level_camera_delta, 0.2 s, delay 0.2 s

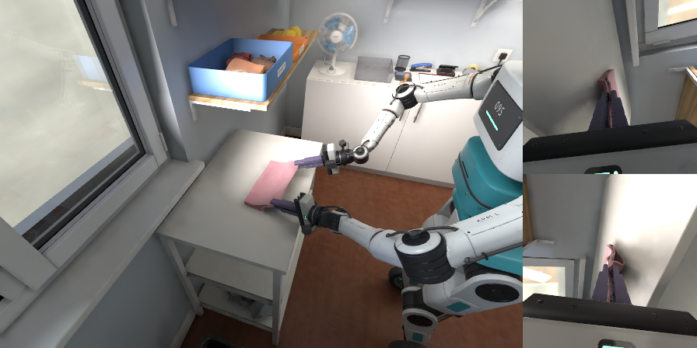R 141 715 868, -93 32 18, 31 95 -6, 8. L 33 723 649, -74 32 59, -25 -95 20, 7. Base. Camera 1545, -2 66 75, 100 2 0

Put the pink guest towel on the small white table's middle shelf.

R504501499500501499498 L500501499500500500498 B500500500
